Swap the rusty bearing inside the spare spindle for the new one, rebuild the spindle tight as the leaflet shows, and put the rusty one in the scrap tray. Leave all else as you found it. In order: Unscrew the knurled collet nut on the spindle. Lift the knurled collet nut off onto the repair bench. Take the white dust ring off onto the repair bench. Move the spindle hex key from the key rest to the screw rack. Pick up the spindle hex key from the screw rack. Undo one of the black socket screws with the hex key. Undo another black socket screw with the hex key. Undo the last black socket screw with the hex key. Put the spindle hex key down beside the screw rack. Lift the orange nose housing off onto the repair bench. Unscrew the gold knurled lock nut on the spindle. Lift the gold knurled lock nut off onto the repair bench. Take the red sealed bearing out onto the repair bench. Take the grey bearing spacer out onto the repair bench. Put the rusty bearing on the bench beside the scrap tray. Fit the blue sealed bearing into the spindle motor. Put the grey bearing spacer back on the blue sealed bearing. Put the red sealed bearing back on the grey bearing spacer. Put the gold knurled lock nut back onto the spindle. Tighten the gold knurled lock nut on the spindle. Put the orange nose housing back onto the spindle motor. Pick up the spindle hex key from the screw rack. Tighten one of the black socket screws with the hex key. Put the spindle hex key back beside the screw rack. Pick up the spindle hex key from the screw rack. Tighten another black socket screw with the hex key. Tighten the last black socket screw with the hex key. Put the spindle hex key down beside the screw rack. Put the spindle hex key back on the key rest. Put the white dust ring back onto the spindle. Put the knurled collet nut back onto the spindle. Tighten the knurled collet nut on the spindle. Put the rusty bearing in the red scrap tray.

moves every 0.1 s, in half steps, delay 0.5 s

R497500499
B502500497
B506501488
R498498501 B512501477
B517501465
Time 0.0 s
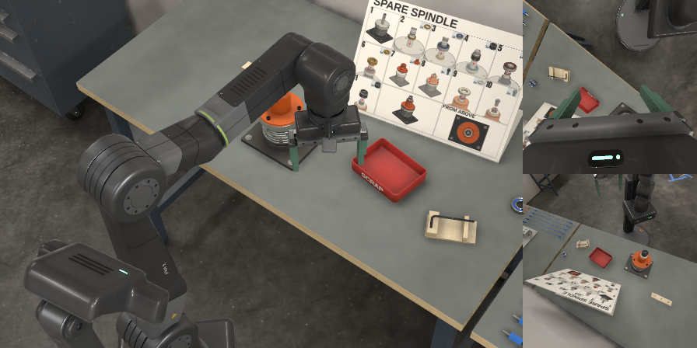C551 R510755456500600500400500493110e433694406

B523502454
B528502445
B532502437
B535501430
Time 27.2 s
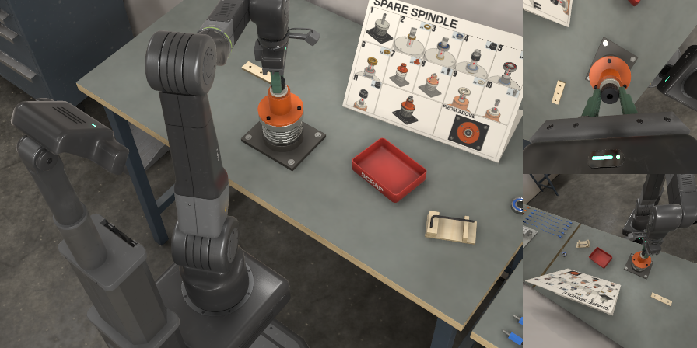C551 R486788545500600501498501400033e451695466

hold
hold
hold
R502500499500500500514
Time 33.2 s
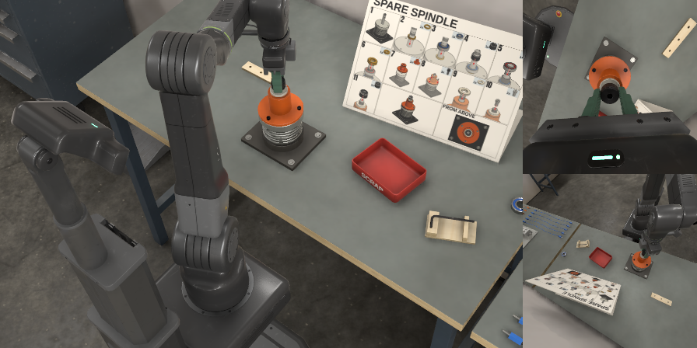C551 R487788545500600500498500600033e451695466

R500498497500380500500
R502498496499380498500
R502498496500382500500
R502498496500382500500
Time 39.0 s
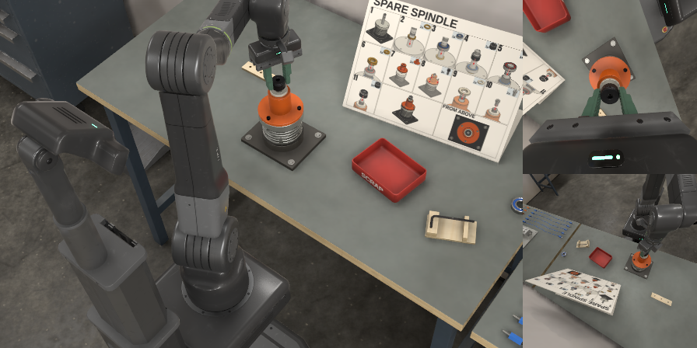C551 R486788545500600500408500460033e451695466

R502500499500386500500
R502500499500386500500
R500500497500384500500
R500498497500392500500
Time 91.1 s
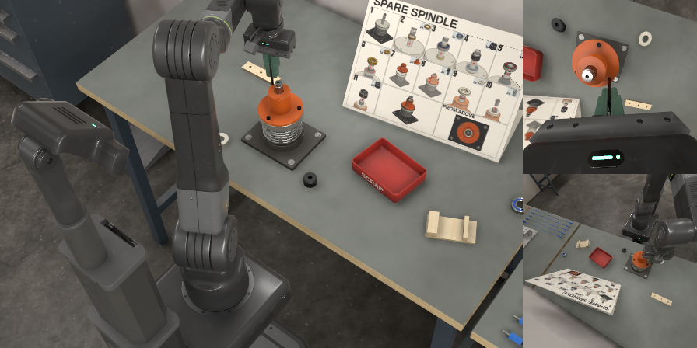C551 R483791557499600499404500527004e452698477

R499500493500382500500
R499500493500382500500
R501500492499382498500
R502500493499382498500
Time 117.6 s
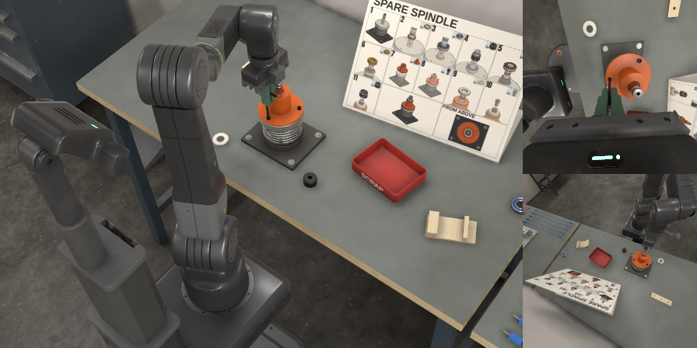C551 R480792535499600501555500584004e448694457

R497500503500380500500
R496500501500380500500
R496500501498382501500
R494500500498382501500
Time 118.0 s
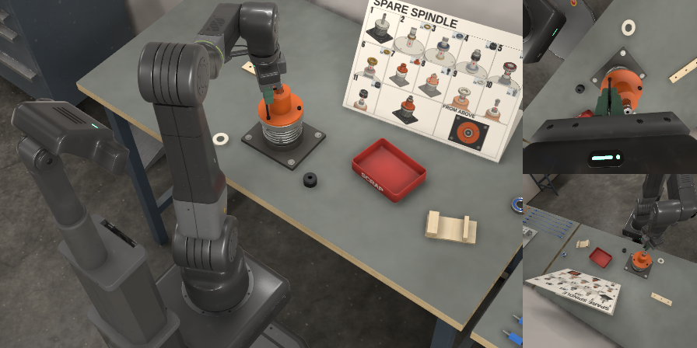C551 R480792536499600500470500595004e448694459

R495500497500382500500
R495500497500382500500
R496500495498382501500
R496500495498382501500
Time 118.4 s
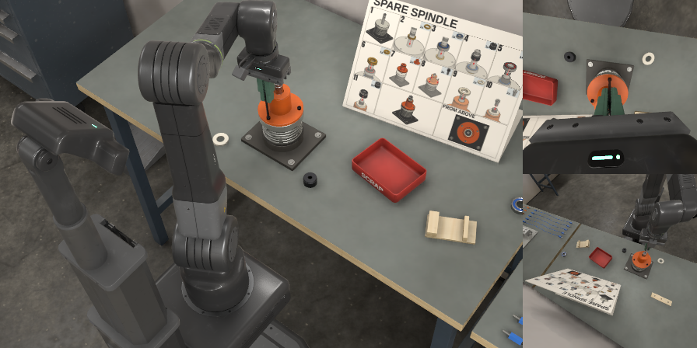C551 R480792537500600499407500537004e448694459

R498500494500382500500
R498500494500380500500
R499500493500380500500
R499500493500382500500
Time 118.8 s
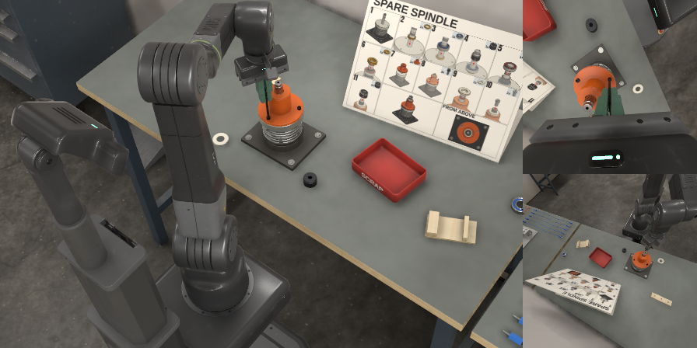C551 R478792537501600499412500452004e448694459

R502500493500382500500
R503500495499382498500
R503500495499382498500
R505500496500390500500
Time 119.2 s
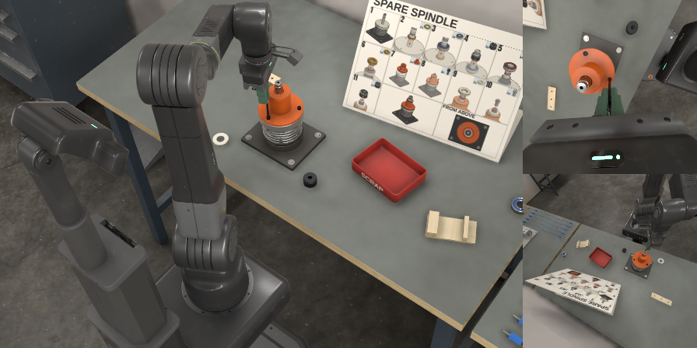C551 R478792536501600500482500402004e448694458

R503500497500430500500
R502500499500474500500
hold
hold
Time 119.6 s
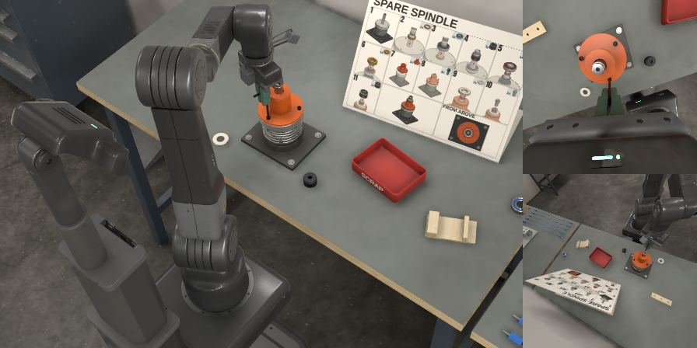C551 R478792535501600501555500417004e448694457

R502492499
R502486499500508500500
R500488500500550500500
R496496501500594500500
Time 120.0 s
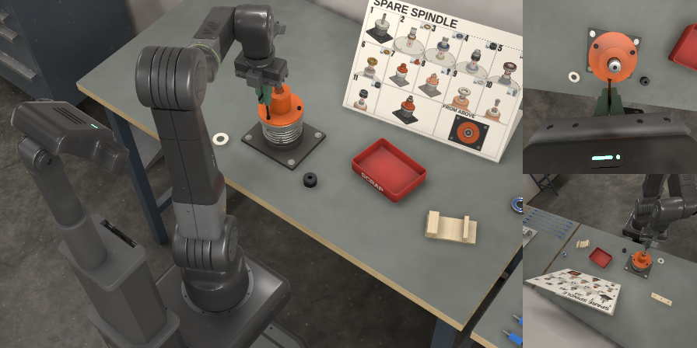C551 R478792535501600501590500456004e448694456

R495500504500614500500
R498500504500616500500
R498498504500618500500
R500498503499618498500
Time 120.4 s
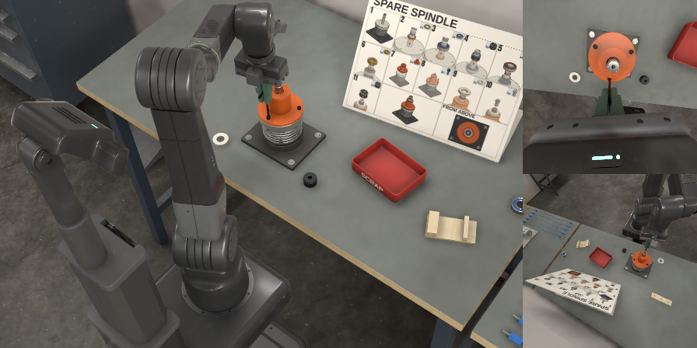C551 R479790535500600501587500450004e448694456

R501500504499618498500
R501500504500618500500
R503500503500618500500
R504498502500618500500
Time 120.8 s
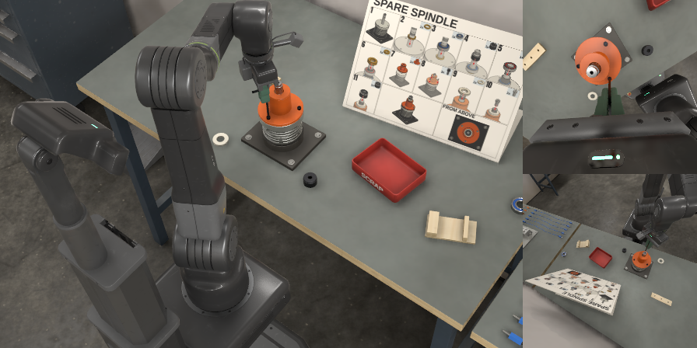C551 R478790536501600500521500402004e448694456

R506500500500618500500
R506500500500620500500
R504500499500620500500
R504498499500618500500
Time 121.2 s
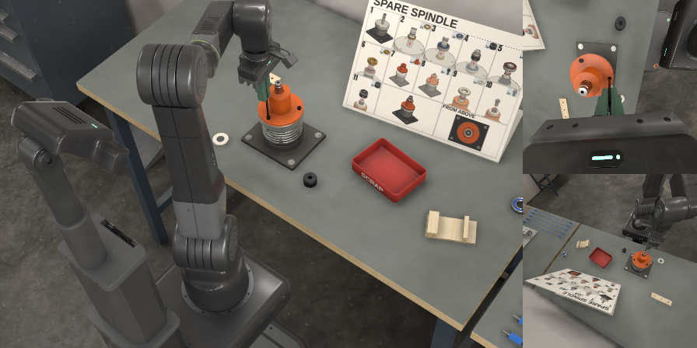C551 R478790537501600499438500421004e448694458

R505498496502618499500
R505500496502618499500
R503500495500618500500
R503498495500618500500
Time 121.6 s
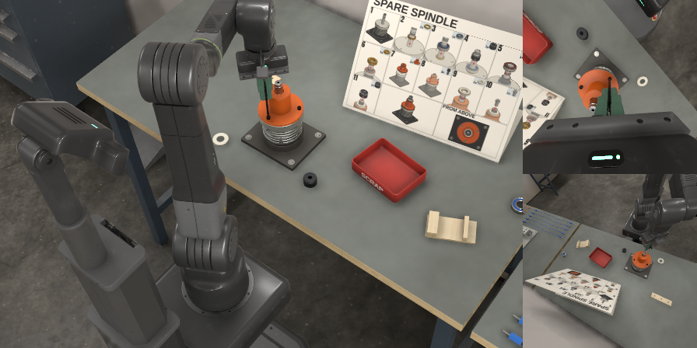C551 R479790537500600499400500498004e448694459

R502498496500618500500
R500500494500620500500
R499500493500620500500
R499498493502618499500
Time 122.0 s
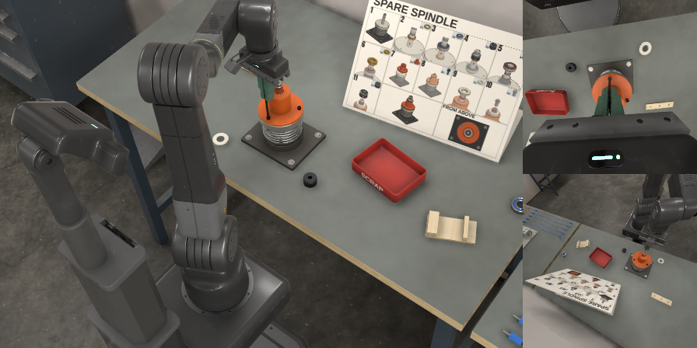C551 R480790537499600500435500576004e448694459

R498498494502618499500
R496500495500610500500
R497500497500570500500
R499500498500526500500
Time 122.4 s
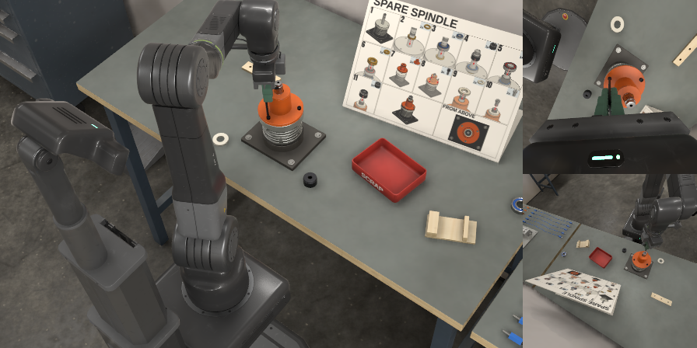C551 R480790536499600500518500598004e448694458

hold
hold
R500506500
R500512500500492500500
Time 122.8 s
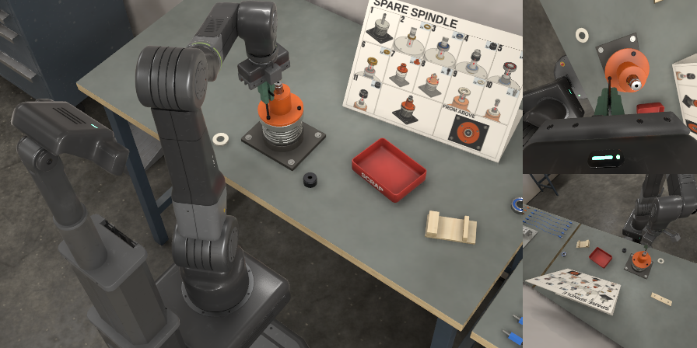C551 R480790535500600501580500560004e448694456

R503510500500452500500
R504504502500406500500
R503500503500386500500
R503500503500382500500
R501500504500382500500
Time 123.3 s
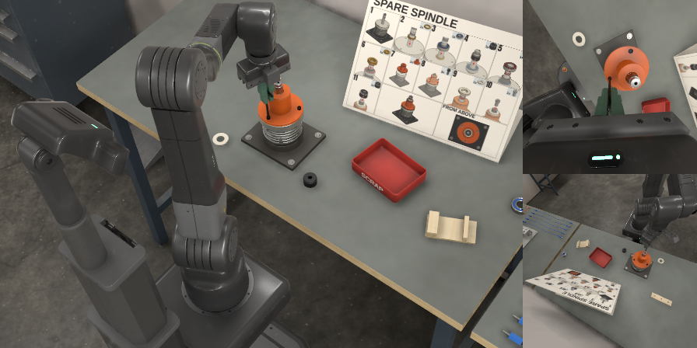C551 R480790535500600501586500551004e448694456

R501500504500382500500
R498500504500380500500
R498500504500380500500
R497500503500382500500
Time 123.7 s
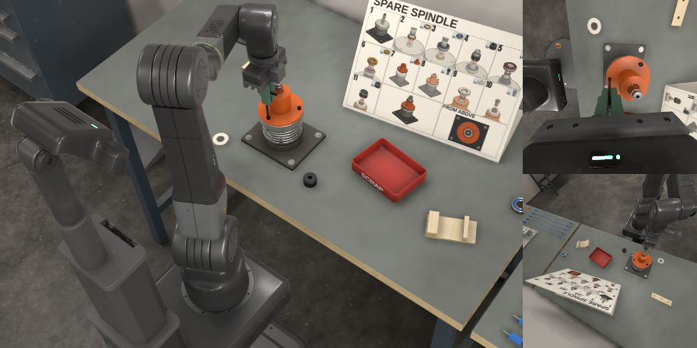C551 R480792535499600501554500584004e448694458

R497500503500382500500
R496500501500382500500
R494500500500382500500
R496500498500382500500
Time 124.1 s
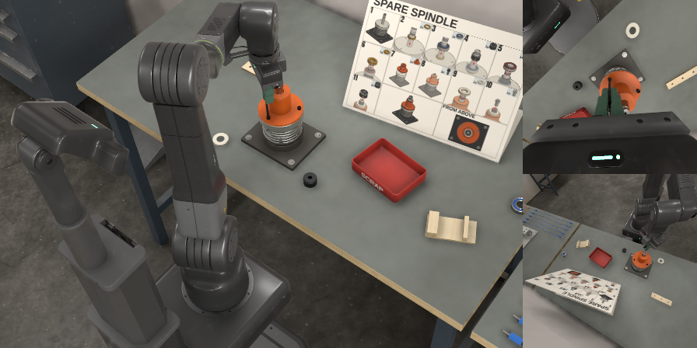C551 R480792536499600500459500591004e448694459

R496500498500382500500
R496500495500382500500
R496500495500380500500
R498500494500380500500
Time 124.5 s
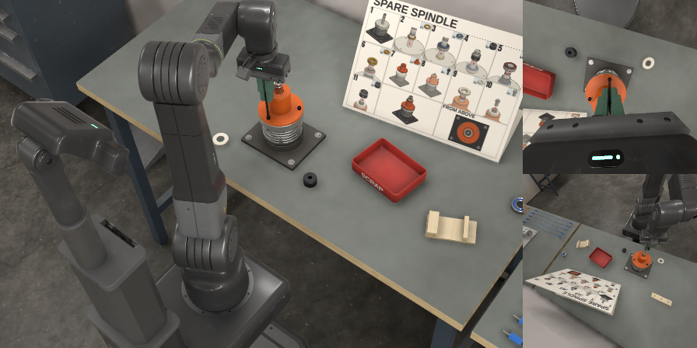C551 R479792537500600499404500527004e448694460

R498500494500382500500
R499500493500382500500
R500500494500382500500
R502500493500382500500
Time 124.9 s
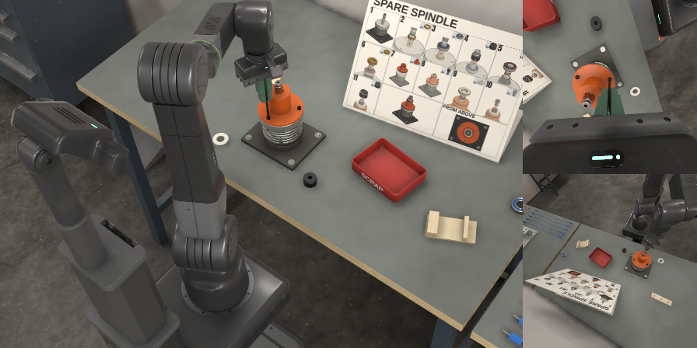C551 R478792537500600499418500443004e448694459

R503500495500382500500
R503500495500382500500
R505500496499388498500
R503500497502430499500
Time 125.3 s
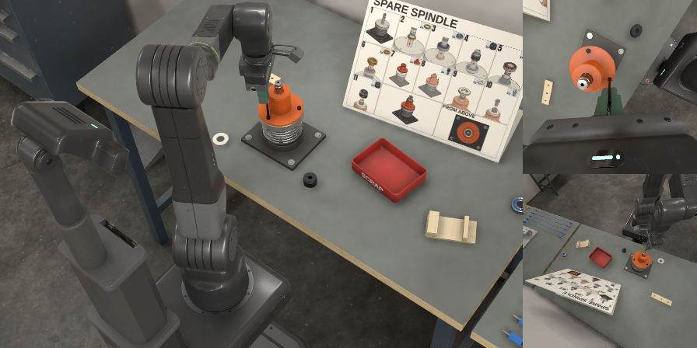C551 R478791536501600500492500400004e448694457

R502500499500474500500
R502500499500496500500
hold
hold
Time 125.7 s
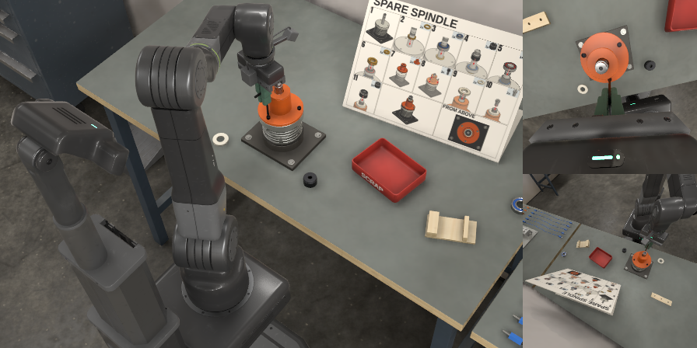C551 R478791535500600501572500430004e448694456

R500492500
R500486500500508500500
R498488501500550500500
R497496503500594500500
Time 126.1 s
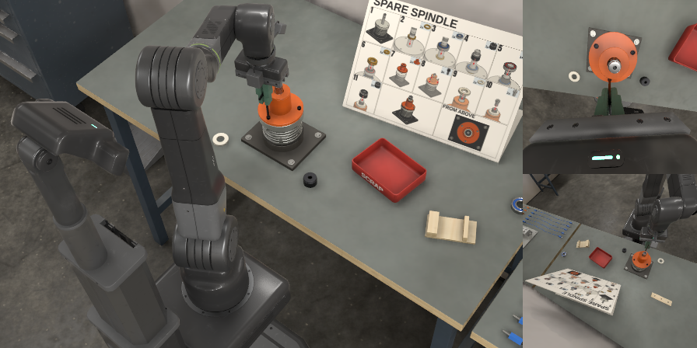C551 R479791535500600501590500457004e448694456

R497498503500614500500
R497500503499616498500
R498500504499618498500
R501500504500618500500
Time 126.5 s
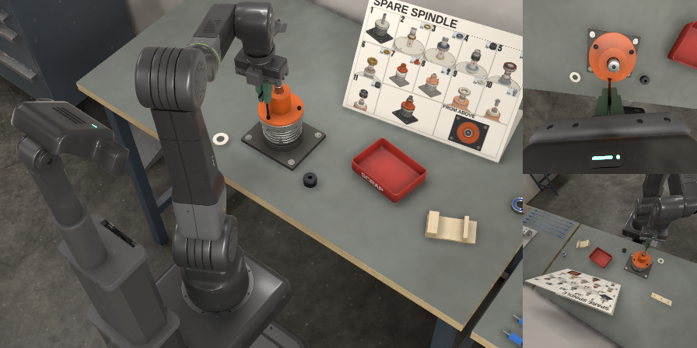C551 R479790535500600501587500450004e448694456

R503498503500618500500
R501498502500618500500
R503500503500618500500
R503500503500618500500
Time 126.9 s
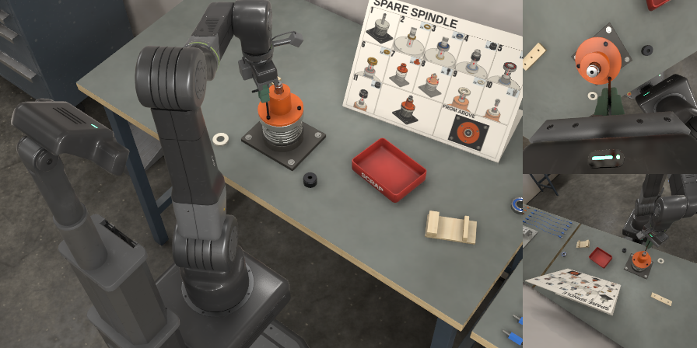C551 R478790535501600500532500405004e448694456

R504500502500620500500
R506498500500620500500
R504498499500618500500
R504500499500618500500
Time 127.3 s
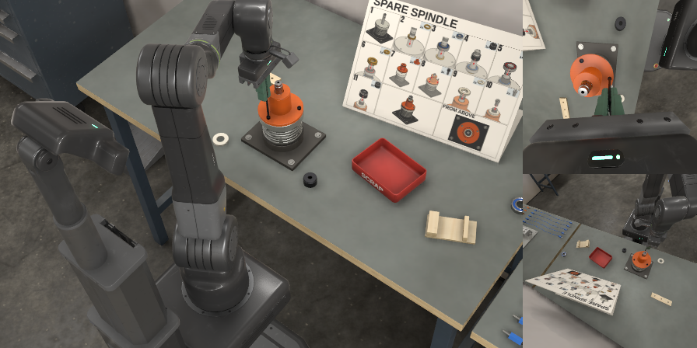C551 R478790536501600499447500415004e448694458

R505500496500618500500
R505500496500618500500
R503498495500618500500
R503498495500618500500
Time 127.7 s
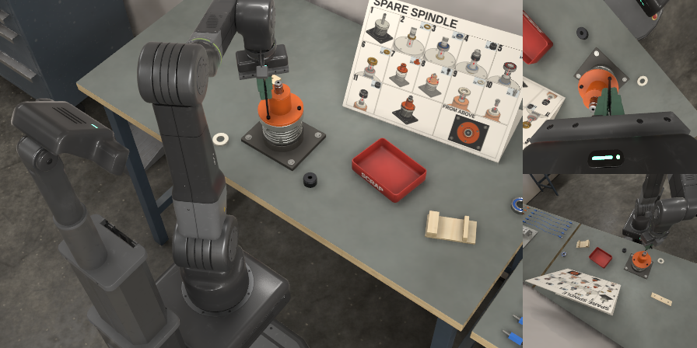C551 R479789537500600499400500498004e448694459

R502500493500618500500
R500500494500620500500
R499498496500620500500
R498498494500618500500
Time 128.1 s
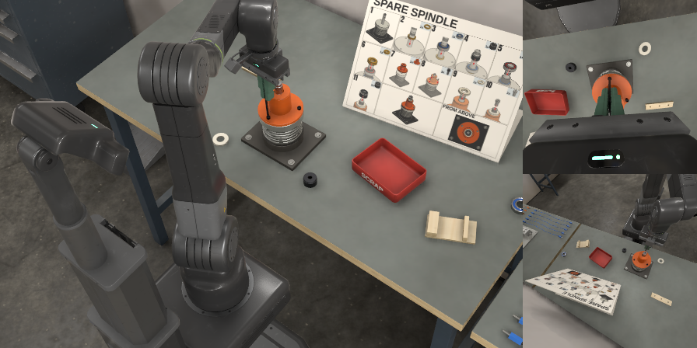C551 R480790537499600499435500576004e448694459

R498500494500618500500
R498500494499610498500
R497500497499570498500
hold
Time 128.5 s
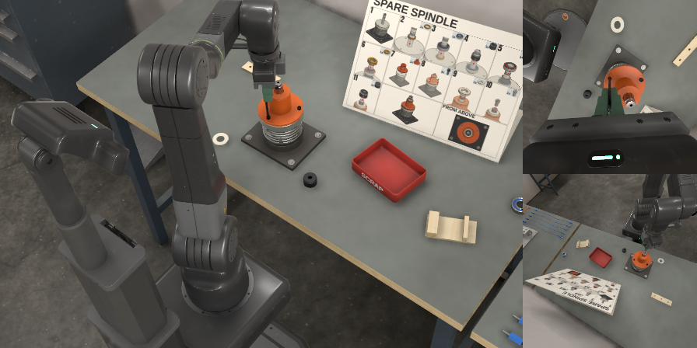C551 R480790536499600500517500598004e448694458

R500500500500504500500
hold
hold
R500506497
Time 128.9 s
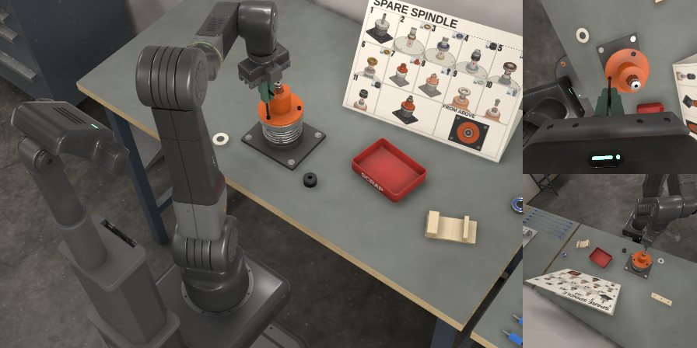C551 R480790535499600501580500560004e448694456

R500512497501494502500
R502510499501452502500
R504504502500408500500
R503500503500386500500
R503500503500382500500
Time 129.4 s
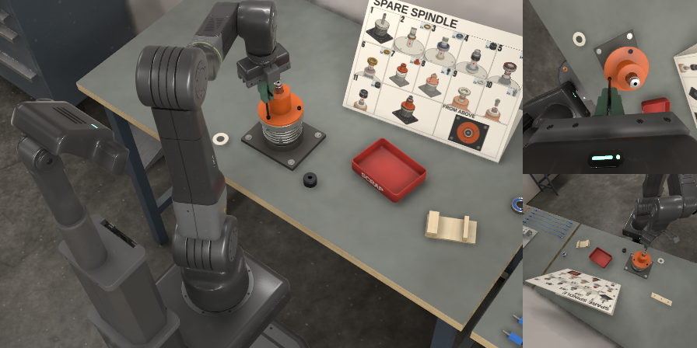C551 R480790535500600500586500551004e448694456

R501500504500380500500
R500500503500380500500
R498500504500382500500
R497500503500382500500
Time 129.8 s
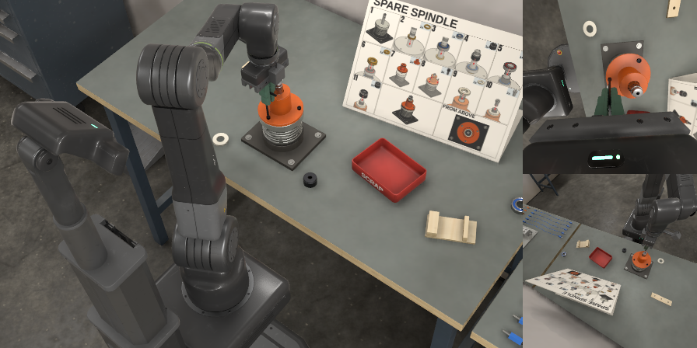C551 R480791535499600500555500583004e448694457

R497500503500382500500
R496500501500382500500
R496500501500382500500
R496500498498382501500
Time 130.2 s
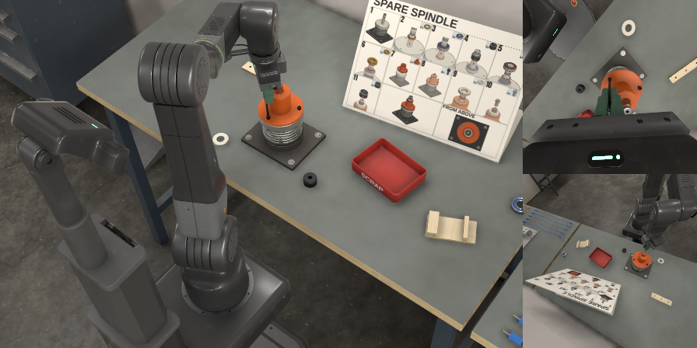C551 R480791536499600500470500595004e448694459

R496500498498382501500
R495500497500380500500
R496500495500380500500
R498500494500382500500
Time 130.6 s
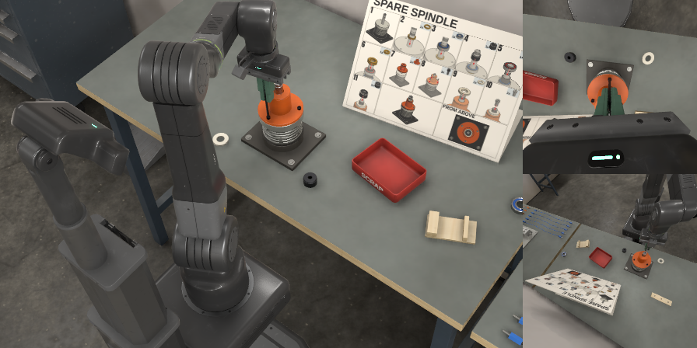C551 R480791537500600499412500548004e448694459

R498500494500382500500
R498500494499382498500
R499500493499382498500
R502500493500382500500
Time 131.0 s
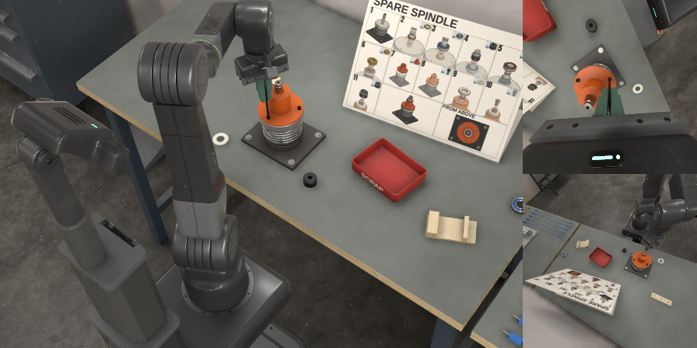C551 R479791537500600499407500462004e448694459

R502500493500382500500
R503500495499380498500
R503500495499380498500
R505500496500390500500
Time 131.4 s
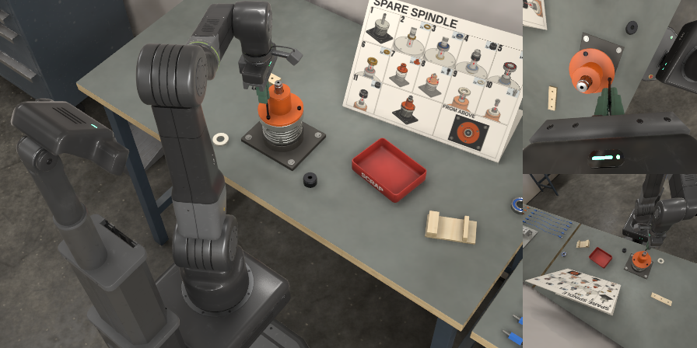C551 R478791536501600500481500402004e448694458

R505500496500432500500
R503500497500474500500
R502500499
hold
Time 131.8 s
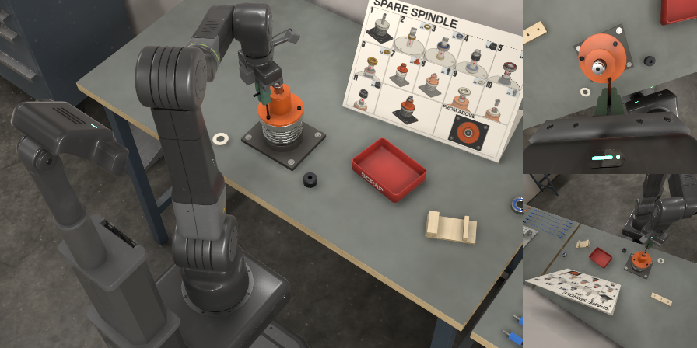C551 R478791535501600500564500423004e448694456

R502498499
R502492499
R502486499500508500500
R499488498500550500500
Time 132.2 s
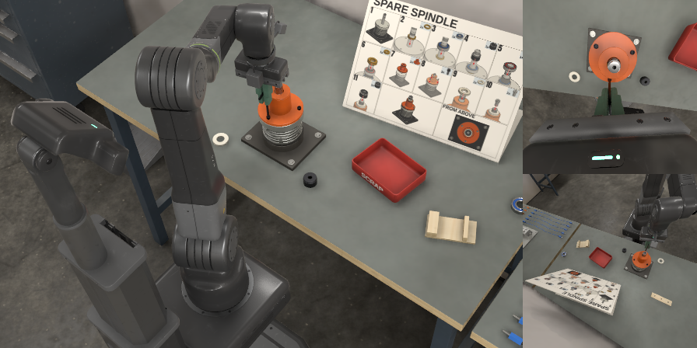C551 R479791535500600501590500456004e448694456

R496496501499594498500
R495498504499614498500
R498498504500616500500
R498500504502618499500
R501500504500618500500
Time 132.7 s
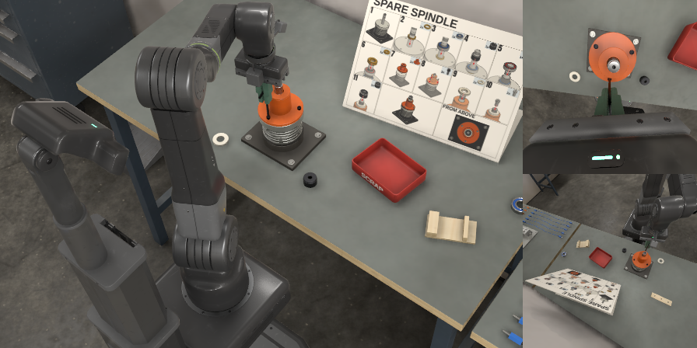C551 R479790535500600501589500454004e448694456

R501500504500618500500
R503500503500618500500
R503500503500618500500
R504498502500620500500
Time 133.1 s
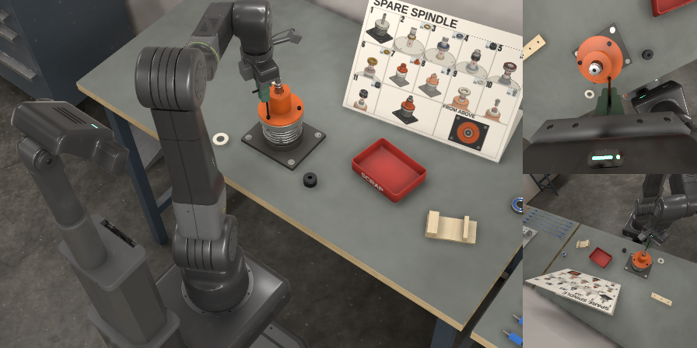C551 R478789535501600500542500409004e448694456

R504498502500620500500
R503498500500618500500
R504500499500618500500
R506500498500618500500
